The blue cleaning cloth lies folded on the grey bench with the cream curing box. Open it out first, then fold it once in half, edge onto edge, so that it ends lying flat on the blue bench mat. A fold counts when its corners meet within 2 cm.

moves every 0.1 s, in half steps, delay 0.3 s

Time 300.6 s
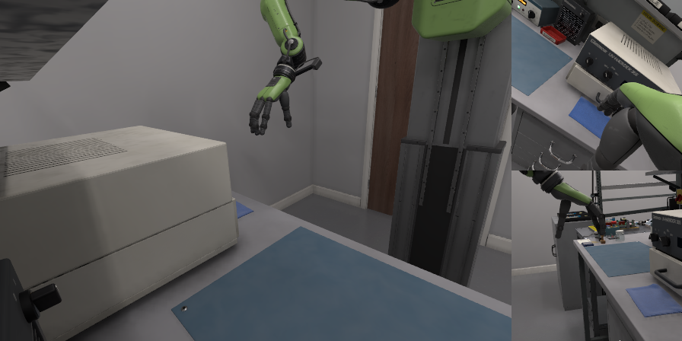C519 R508532432500600500427500432096t515488623i521606624m504606625r487607622e514427496

hold
R500506500
R500520500e500520500
R500534500e500536500
R500542498e500542498
R502538498e500538498
R502522498e500522498
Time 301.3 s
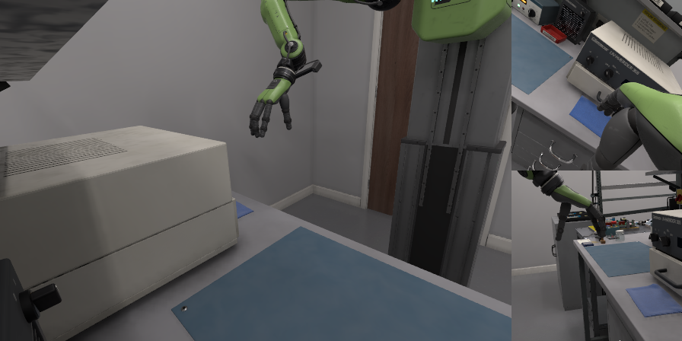C519 R508535433500600500427500432096t515488623i521606624m504606625r487607622e514429496

hold
hold
hold
hold
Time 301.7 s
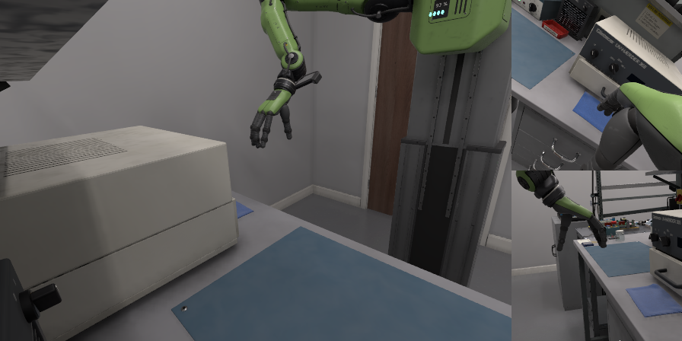C519 R508541432500600500427500432096t515488623i521606624m504606625r487607622e514436495

hold
Rm500497500
Ri498500500m500480498r500487501
Ri496500500m501453483r500460494
Ri495500500m502445459r502440468
